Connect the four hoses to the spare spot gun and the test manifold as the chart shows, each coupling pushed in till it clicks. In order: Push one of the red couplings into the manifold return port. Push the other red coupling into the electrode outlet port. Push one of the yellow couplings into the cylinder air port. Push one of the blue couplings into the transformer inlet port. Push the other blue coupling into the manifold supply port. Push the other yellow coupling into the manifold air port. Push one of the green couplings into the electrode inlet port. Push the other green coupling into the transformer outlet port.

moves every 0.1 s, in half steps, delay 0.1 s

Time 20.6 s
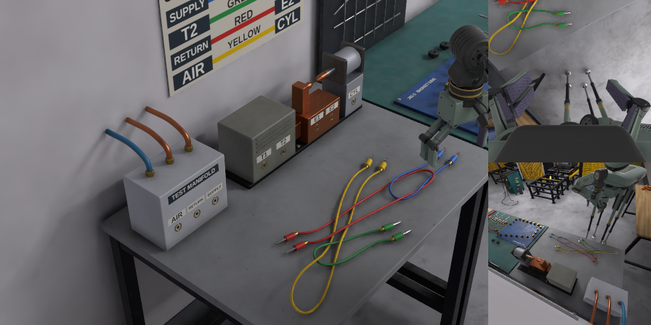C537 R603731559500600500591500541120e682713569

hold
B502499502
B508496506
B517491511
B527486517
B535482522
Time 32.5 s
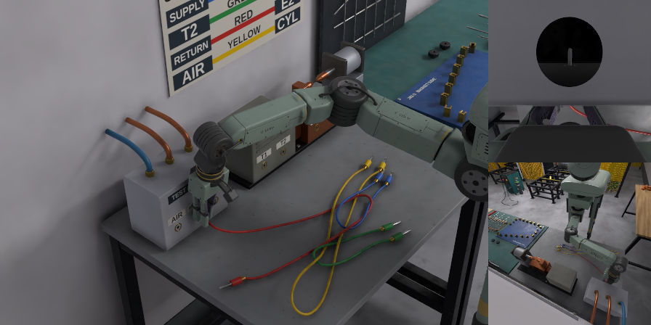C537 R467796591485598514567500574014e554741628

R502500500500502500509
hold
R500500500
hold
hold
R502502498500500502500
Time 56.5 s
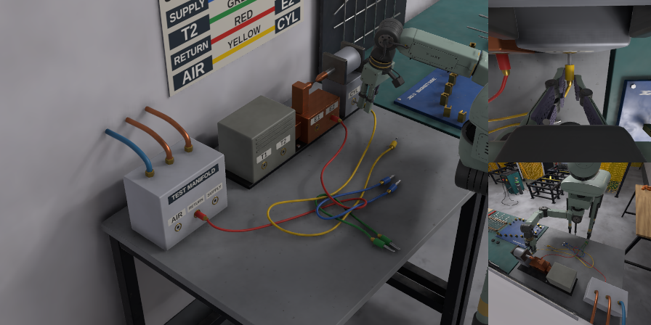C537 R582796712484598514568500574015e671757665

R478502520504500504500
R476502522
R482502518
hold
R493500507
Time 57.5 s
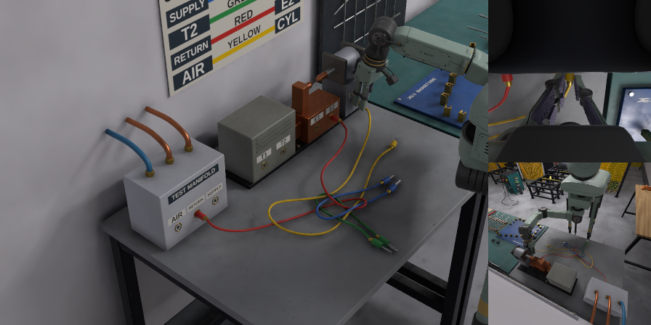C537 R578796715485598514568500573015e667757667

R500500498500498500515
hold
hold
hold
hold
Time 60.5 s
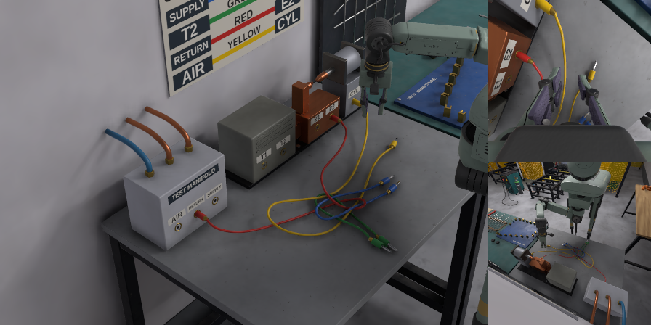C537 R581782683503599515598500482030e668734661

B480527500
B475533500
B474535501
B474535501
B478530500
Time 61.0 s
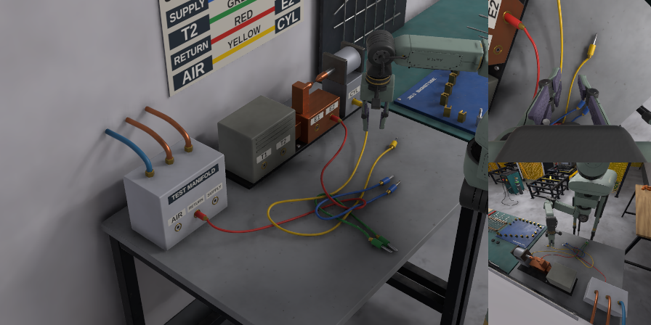C537 R579782663503599516598500482030e667734644

B484522500
B491512500
hold
hold
hold
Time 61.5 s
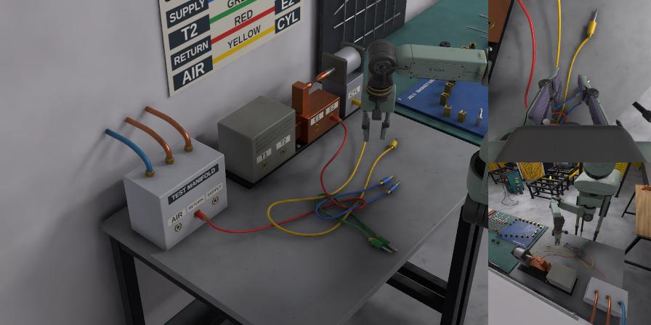C537 R579782653503599516598500482030e666733631

hold
hold
hold
R503500484500508500500
R505500467498516500500
R506500457498524500500
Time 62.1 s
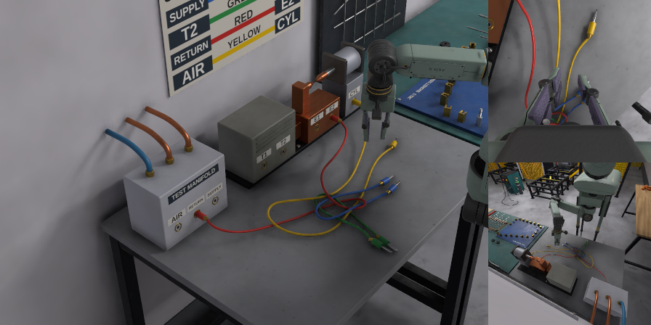C537 R579782653503599515598500480030e666733632

R506502457496530500500
R504502459496534500500
R504504459496534500500
R504508461496534502500
R505514463496534502500
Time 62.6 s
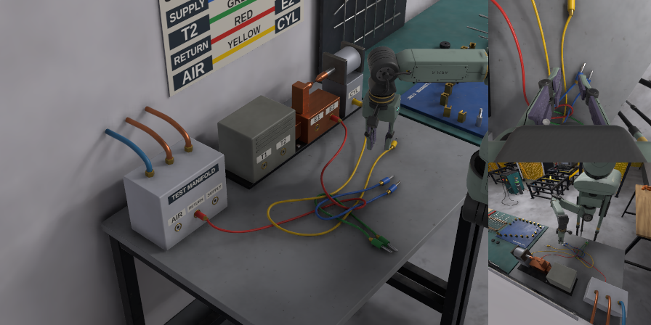C537 R580782642506599512590500456030e667730630

R505522467496536502500
R503530472496534502500
R502536478496528502500
R502534482498520502500
R501522488
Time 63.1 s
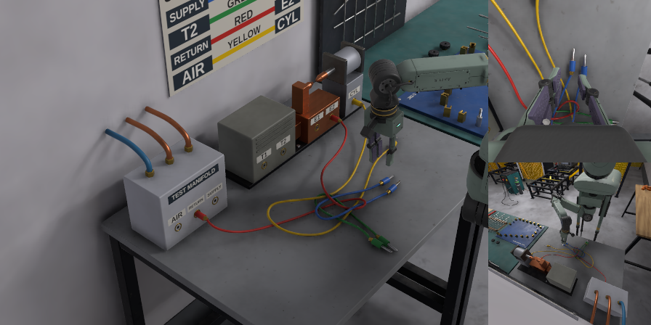C537 R581788634507599507573500431030e668729629

R500506496500504500500
R500500500
hold
hold
hold
R500514500500500500492
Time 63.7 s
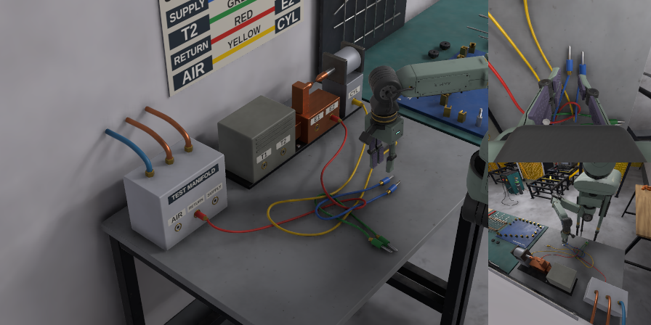C537 R582791633507600507569500428030e668729629

R500530502
R500550502502498498500
R498560500
R500554500
R500540500
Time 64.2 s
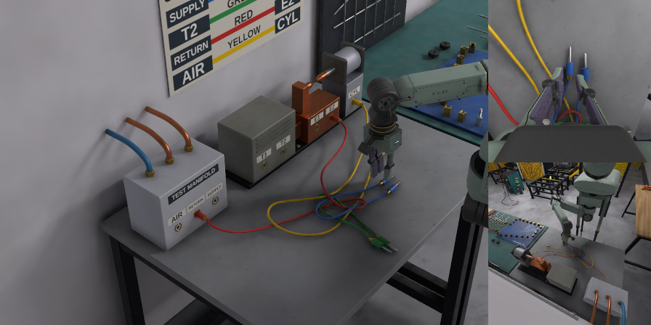C537 R582801633508599508570500428022e667732631

R500522500
R500512500
hold
hold
hold
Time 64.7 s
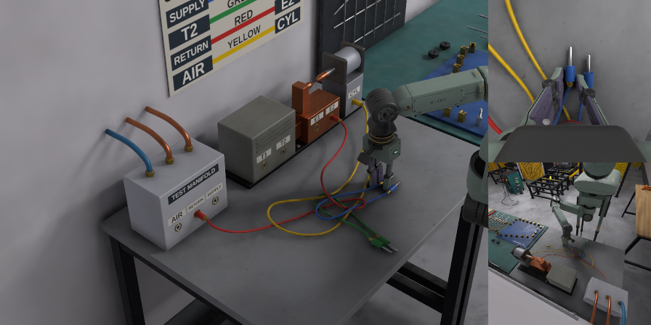C537 R582807633508599508570500428022e667735632

R500500500500500500478
hold
hold
hold
hold
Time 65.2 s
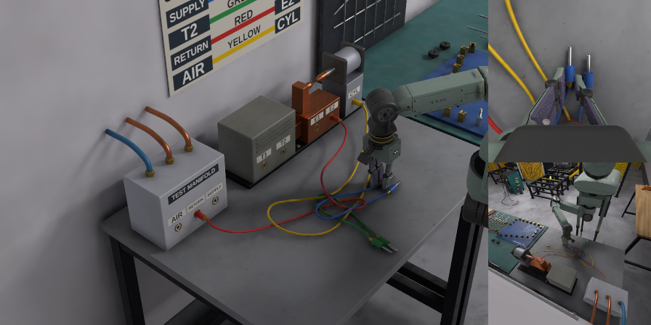C537 R582807633508599508570500428015e667735632

hold
hold
hold
R500494500
R500486498
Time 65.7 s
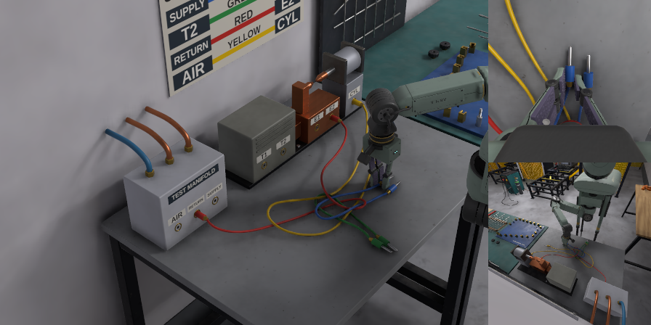C537 R582806633508599508570500428014e667735632

R500468500
R500448500
R500432500
R500426500e500492496
R500444500e499512506
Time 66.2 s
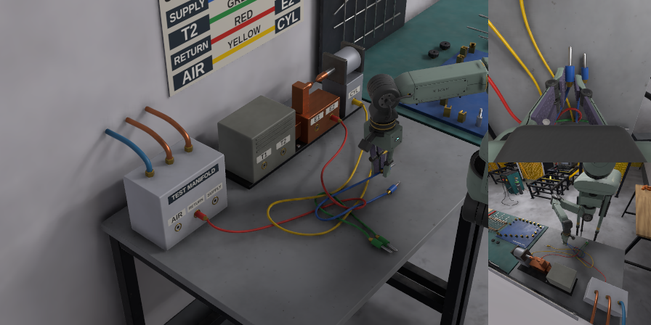C537 R582794633508599508570500428014e667731630

R500474500e497516508
Re496506504
hold
hold
hold
R484486497500490500500
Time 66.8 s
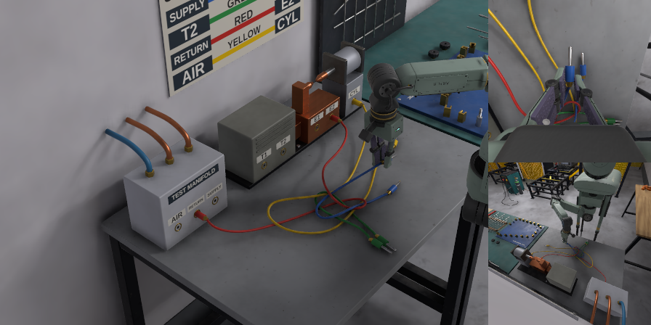C537 R582789633508599508570500428014e667732631

R465472495500476500500
R445460491502460498500
R431458488504448498500
R416462486506438497500
R410474486504434500500
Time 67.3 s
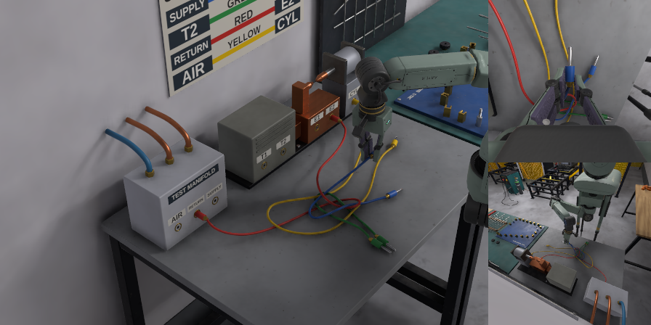C537 R571782631507599511586500448014e657730634

R410486484504432500500
R412498484504432502500
R414508484506432501500
R414518486506432503500
R418532487504432504500
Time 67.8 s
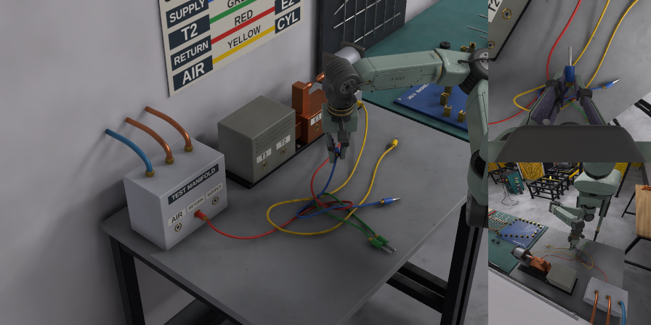C537 R549779627500599517600499506014e635731640

R422546487504430504500
R429560493504434504500
R432564500505438506500
R437554514503448506500
R444538525502460504500
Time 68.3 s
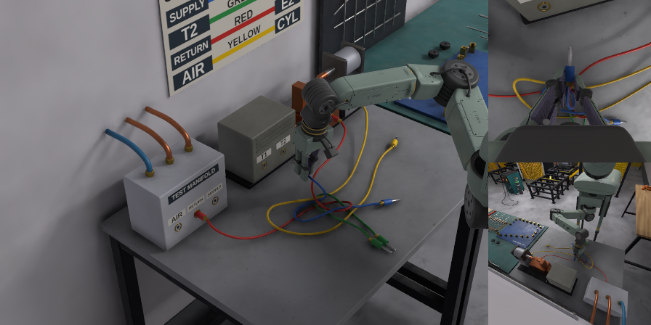C537 R529791624487598517579500561014e622741643

R455524532502478502500
R463516532
R478508522
hold
R500500502
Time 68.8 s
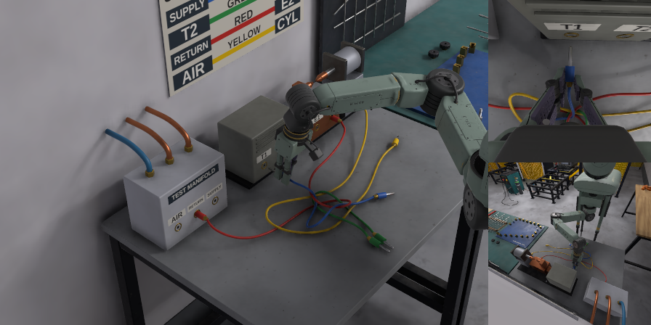C537 R518797631483597515565500576014e616747643

R502500500500500502500
hold
R500500500
hold
hold
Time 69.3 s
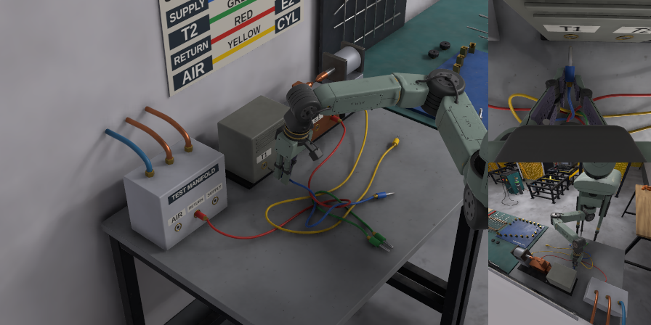C537 R518797631482597515565500576014e616747643

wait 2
R494500505
R491498509
R489500511
R489500511
R489500511
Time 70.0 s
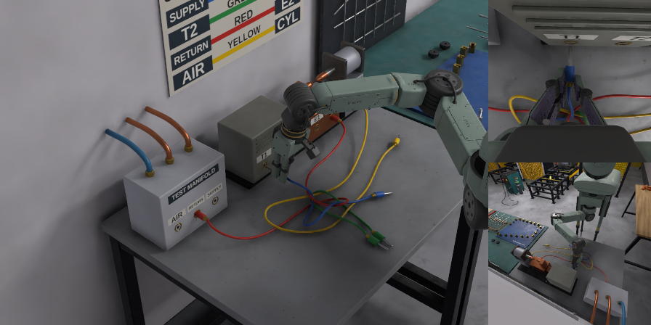C537 R516797633482597515565500576014e615747643

R489500511
R485500513
R482500518502500502500
R478500520
R474502523504502504500
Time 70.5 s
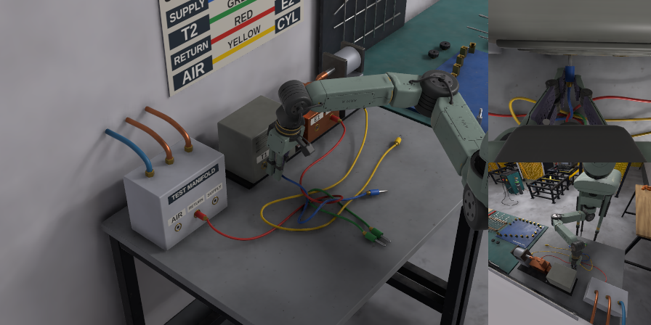C537 R513797636482597515565500576014e612747643

R476502522
R476500522505500508500
R482500520
hold
R494500505502502502500
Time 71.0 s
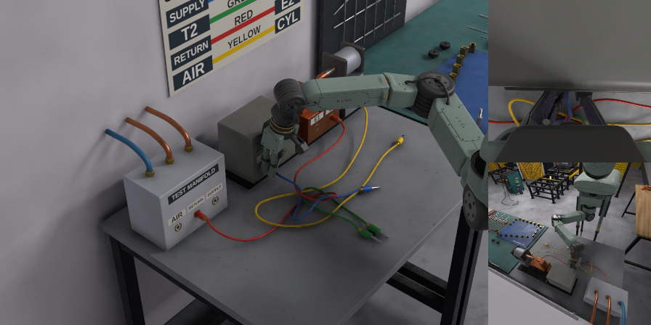C537 R510797639481597516565500576014e610747642

R498498500500502500500
R502498500
R504498498498502500500
hold
hold
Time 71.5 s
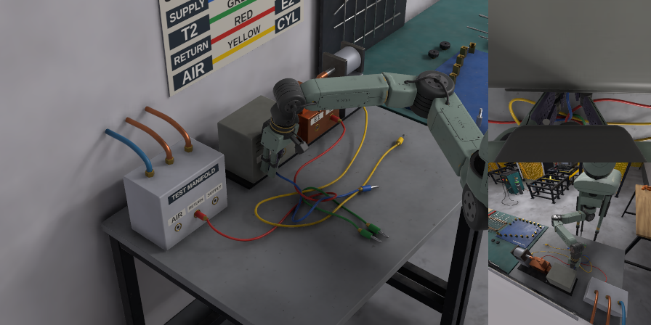C537 R510797639482597515566500576014e610747642

R502500498500500500515
hold
hold
hold
R502496500
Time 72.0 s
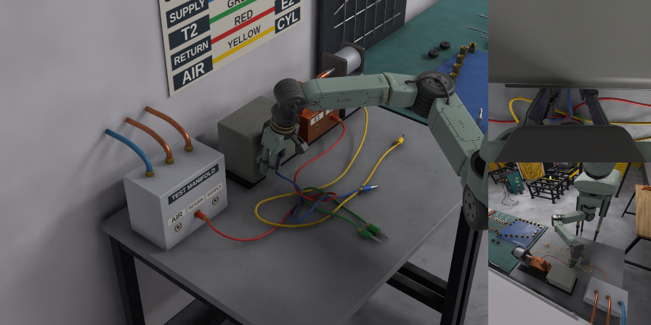C537 R510797638482597515565500576029e610747642

R508478495
R513458489500502498500
R520452482500512498500
R526454476500524500500
R535462471498540500500
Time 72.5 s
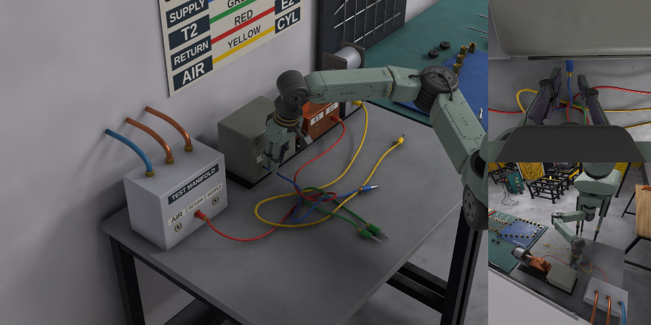C537 R513789636483597516570500572029e611743642

R543468468498552498500
R554476473498562498500
R562484480498568498500
R565490488498572498500
R566494492498572498500
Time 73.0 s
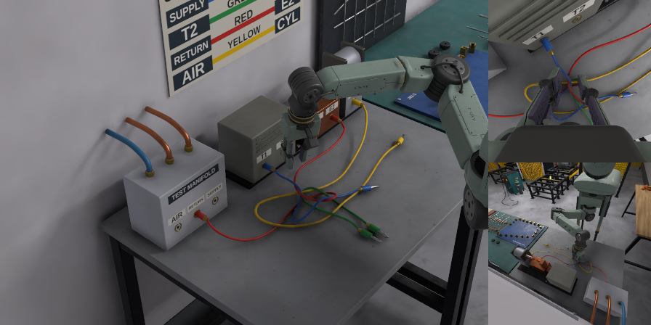C537 R528782629495597522598501522029e618733640

R564498494496572498500
R564498496496572498500
R564498496498572498500
R562500496498570500500
R564502498498572500500
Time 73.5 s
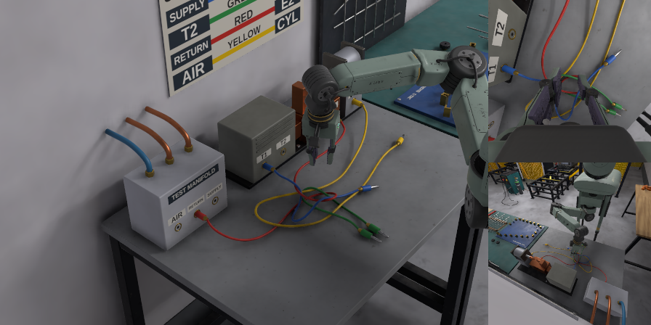C537 R543782628507598519594500465029e625729639

R566504498498572500500
R566508496498570500500
R566514496498568500500
R558522495498560500500
R548530496498550500500
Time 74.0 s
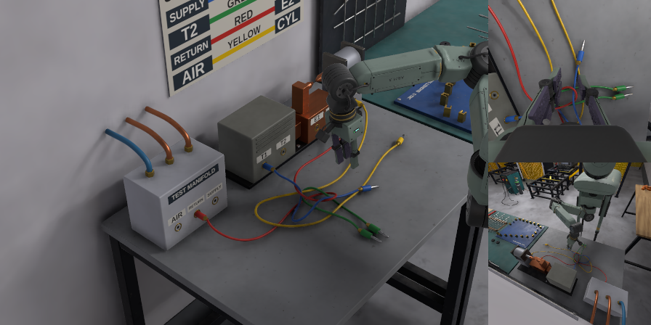C537 R561785627516598510552500414029e641725636

R534536495498532500500
R524536496498516500500
R512524497
hold
hold
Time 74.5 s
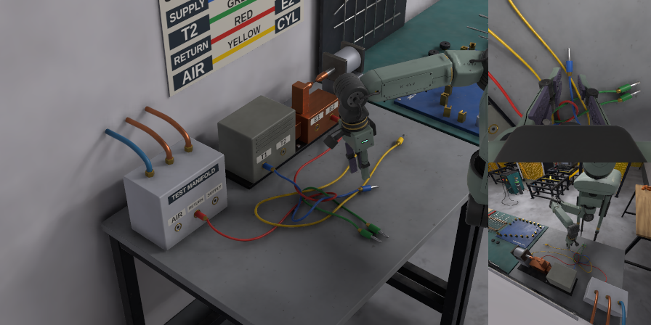C537 R567791626517598506538500407029e646727636

hold
hold
hold
R500500502
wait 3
R502512500498498504493
R504528500499498508500
R504546500495496513500
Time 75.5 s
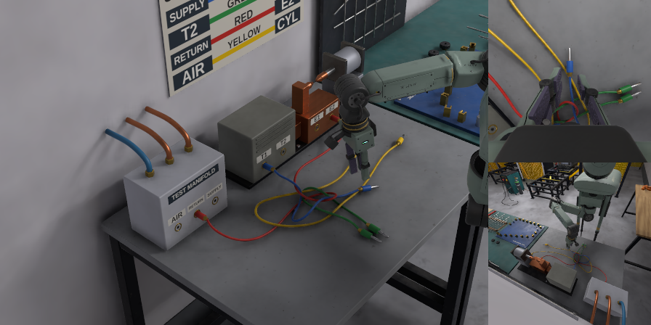C537 R567793627515599506539500408026e647727636

R504556500495496514500
R502552500497496510500
R500538500498498504500
R498522500
R500512500
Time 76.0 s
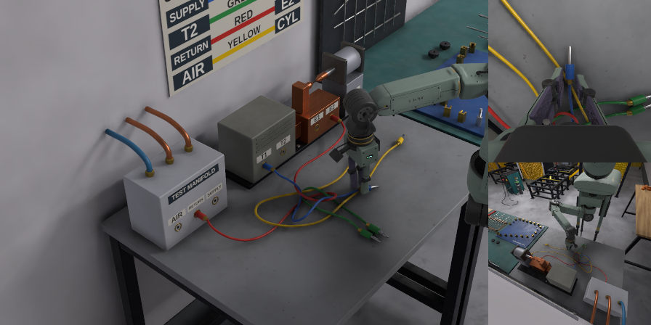C537 R567805627507600503541500409022e652736638

hold
hold
R500500500500500500478
hold
hold
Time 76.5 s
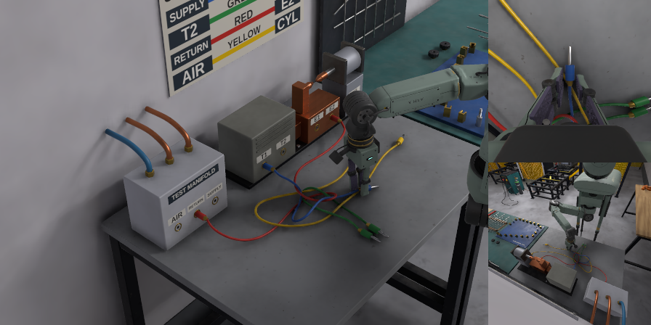C537 R567806627507600503541500409021e652736638

hold
hold
hold
hold
hold
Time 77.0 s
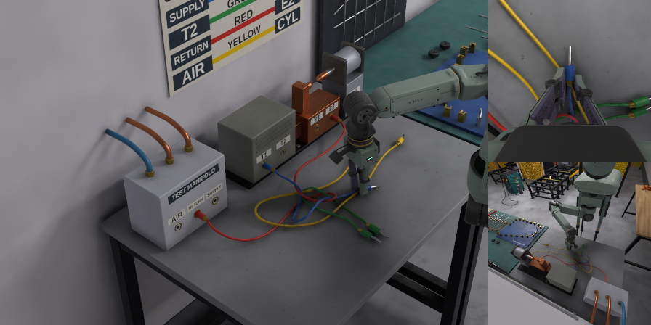C537 R567806627507600503541500409014e652736638

R500498500
R500490500
R500478500
R500458500
R500438500
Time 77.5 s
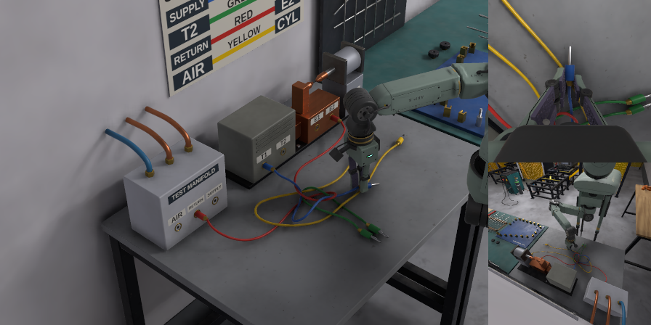C537 R567803627507600504541500409014e652735638

R500428500
R500434500
R500458500
R500482500
hold
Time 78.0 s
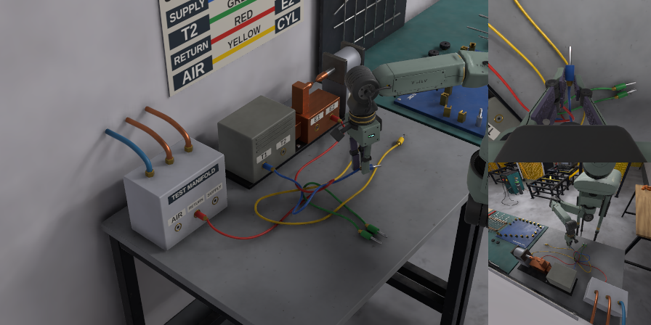C537 R568788627507600504541500409014e653729635

hold
R485488491500490500500
R468474483500480498500
R449458473502466496500
R434450464504454496500
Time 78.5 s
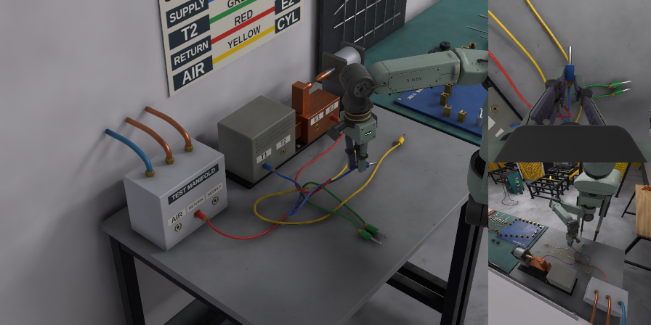C537 R563785624508600504549500413014e650728636

R422452457504442498500
R415458454504438498500
R413470454504436498500
R413482454506434497500
R413492454506434497500
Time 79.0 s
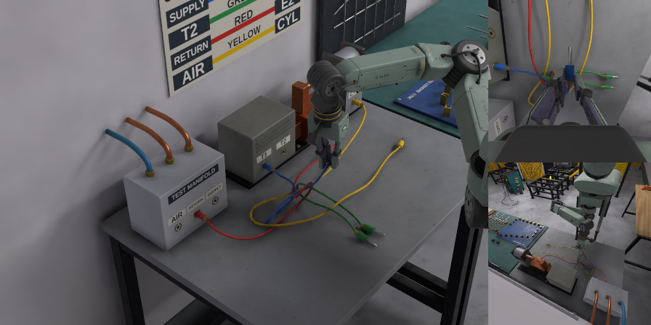C537 R543774613507599512587500450014e625723636

R415496454506434499500
R413504454504432502500
R415510454504434502500
R413522454504432502500
R415530454506434503500
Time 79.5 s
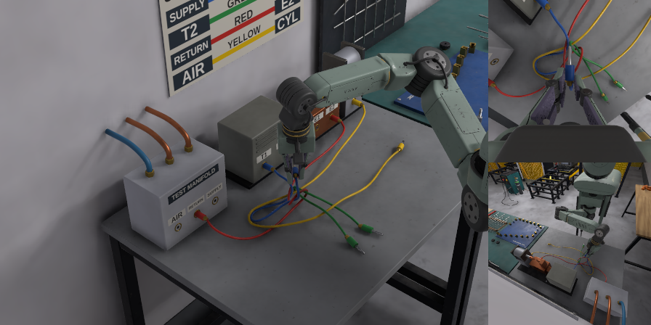C537 R521774601499598519600499508014e602725633

R420546457504434504500
R422558459505436506500
R427568467505440506500
R429568474502444504500
R433556496500456504500
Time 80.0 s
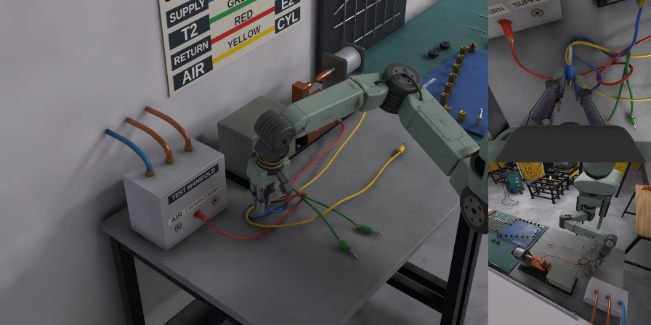C537 R501788590486597520579499561014e585734629

R437542514500468504500
R448528529500484504500
R459516530
R476508522
hold
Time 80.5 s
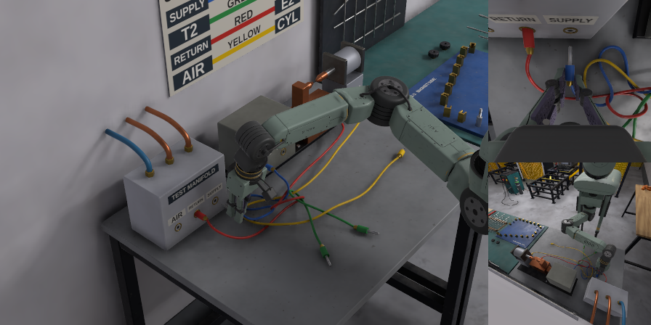C537 R487797595481597517566500575014e579742628

hold
hold
R494498505500500502500
R489496511
R487496511
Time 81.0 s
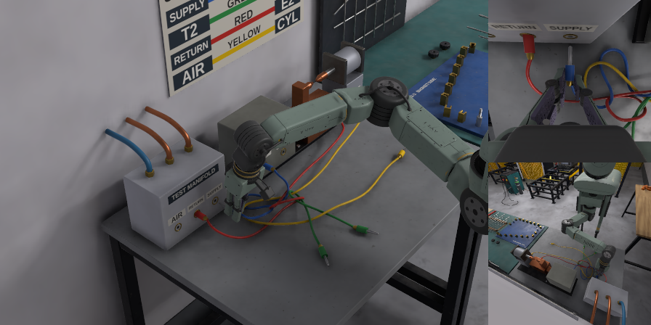C537 R486797596480596517565500576014e578742628

R487498509
R489500509
R487500511
R483500514
R480500518
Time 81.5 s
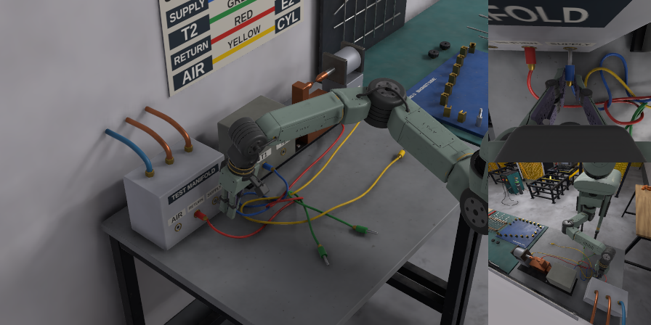C537 R483796599480597517565500576014e577742627

R478500518500500504500
R476500522
R478500520503500506500
R476500522
R481500516
